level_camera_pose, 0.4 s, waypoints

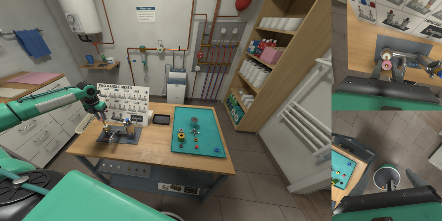R 522 338 113, 0 100 0, 57 0 -82, 110. L -414 499 509, 0 100 0, 100 0 -8, 29. Base. Camera 1480, 0 65 76, 100 0 0
R631584278500600500557500418110 L397625377500600500600500492029 B500500500

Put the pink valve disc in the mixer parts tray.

L397617377500600500600500492023
